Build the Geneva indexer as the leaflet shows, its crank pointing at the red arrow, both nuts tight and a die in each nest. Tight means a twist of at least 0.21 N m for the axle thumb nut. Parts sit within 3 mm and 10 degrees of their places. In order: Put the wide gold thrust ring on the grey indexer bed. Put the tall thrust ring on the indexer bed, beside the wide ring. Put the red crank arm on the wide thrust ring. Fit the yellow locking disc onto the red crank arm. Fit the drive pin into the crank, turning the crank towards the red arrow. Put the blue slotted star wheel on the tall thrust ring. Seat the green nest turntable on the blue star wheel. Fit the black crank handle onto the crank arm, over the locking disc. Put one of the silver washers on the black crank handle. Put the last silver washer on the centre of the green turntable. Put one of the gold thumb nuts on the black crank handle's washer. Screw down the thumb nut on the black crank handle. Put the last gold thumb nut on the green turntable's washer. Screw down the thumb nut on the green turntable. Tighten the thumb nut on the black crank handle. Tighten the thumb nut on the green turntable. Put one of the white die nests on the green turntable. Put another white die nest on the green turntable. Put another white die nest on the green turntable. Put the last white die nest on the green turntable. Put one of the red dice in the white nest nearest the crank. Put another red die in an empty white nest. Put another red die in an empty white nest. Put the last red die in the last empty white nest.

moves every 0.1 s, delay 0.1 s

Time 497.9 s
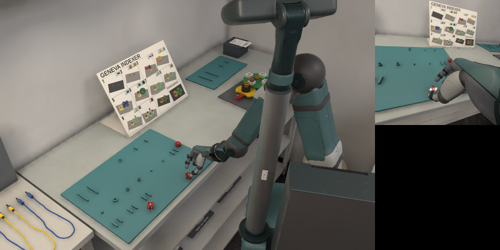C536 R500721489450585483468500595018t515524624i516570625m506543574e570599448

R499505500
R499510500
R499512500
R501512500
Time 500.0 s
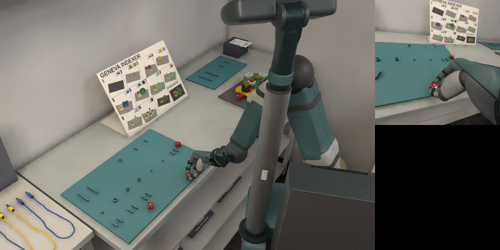C536 R500726489450585483468500595006t515532623i516562625m507544568e565602452

R500490504500501499500
R512490519500506500500t501509498m500500497
R524492535500511500500
R531494545500514500500
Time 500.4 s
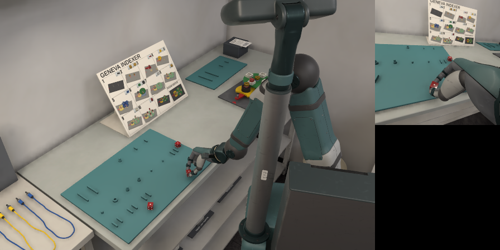C536 R501723493450585485471500596005t515533623i516562625m507544565e568601451

R533494548500515500500m500501498
R534495548500514500500
R534495549500514499500
R534495551500514500500
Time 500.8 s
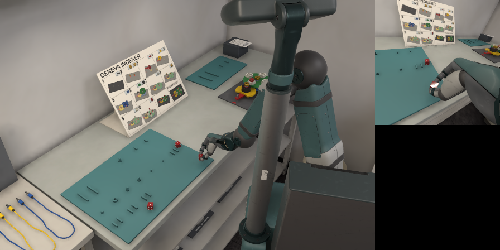C536 R514721511448585495491500600006t515533624i516562625m507545563e574600454

R534495551500514500500
R535495550501513500500
R535494550501512500500
R535494550500512500500
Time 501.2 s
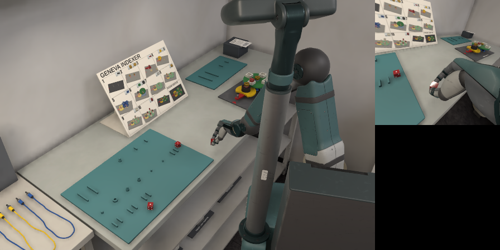C536 R526719532448585505510501600006t515533624i516562625m507545563e577601460

R535495550500512500500
R535495550500511500500
R535495550501510499500
R535494550501509499500
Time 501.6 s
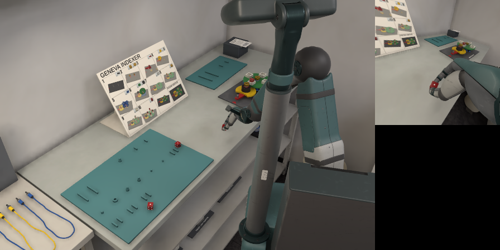C536 R540716553449585513526501597006t515533624i516562625m507545563e581603467

R534495549500509500500
R534495549500509500500
R534495549501509500500
R534494549501508500500
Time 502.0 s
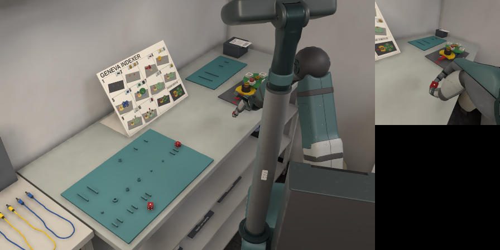C536 R553714573451585519538501592006t515533624i516562625m507545563e584608475

R534494549501508500500
R534495549501507500500
R534495549501507500500
R534495549500506500500
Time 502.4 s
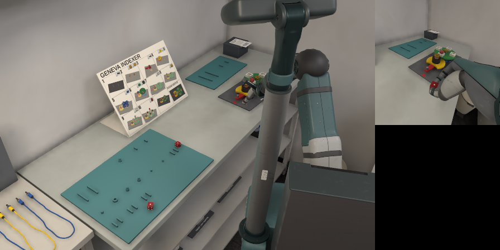C536 R566712594453585525548501588006t515533624i516562625m507545563e588614485

R534495549500506500500
R533495549501506500500
R533494548501505500500
R533494548501505500500
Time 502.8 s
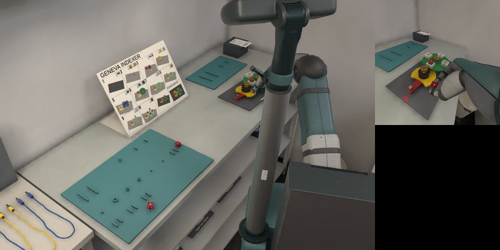C536 R580709614456585528555501583006t515533624i516562625m507545563e592625496

R533495548501505500500
R530496545501505500500
R527497541501504500500
R522501532501503500500
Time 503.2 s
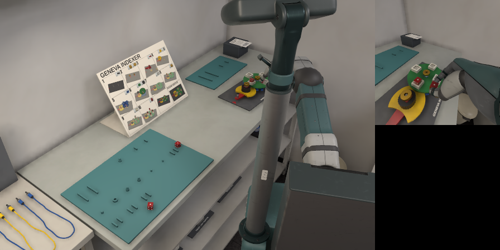C536 R591707632457585531560501580006t515533624i516562625m507545563e597642507

R514509519
R506512508
R502509503
R501505501
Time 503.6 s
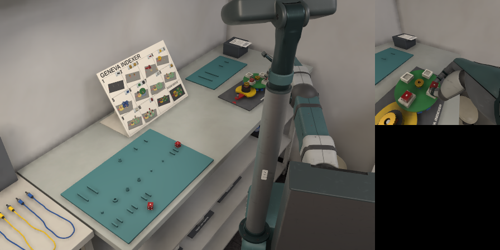C536 R599710643458585532563501578006t515533624i516562625m507545563e599660514

R501503501501501500500
hold
R500500500
R500500500500500500500
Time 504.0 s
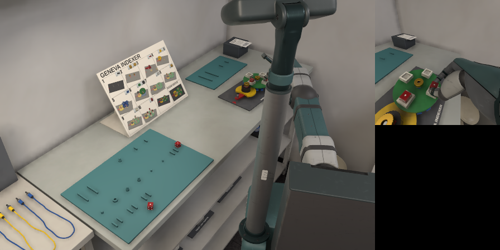C536 R599711644458585533563501577006t515533624i516562625m507545563e599661514

Rt502508498
hold
hold
R500501499500501501500
R499503499500502502500
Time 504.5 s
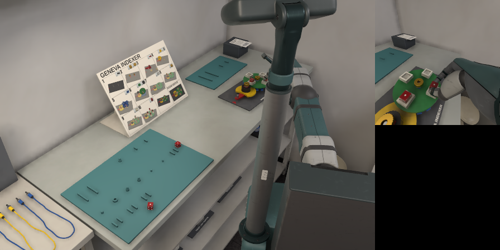C536 R599711644458585533563501577006t516533624i516562625m507545563e599661514

R499505499
R500505500
hold
hold
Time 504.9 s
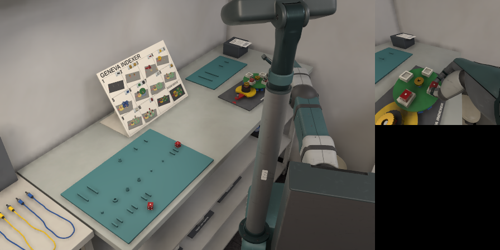C536 R599713643457584534564502576006t516533624i516562625m507545563e599660514

R500501500
hold
hold
R500498500
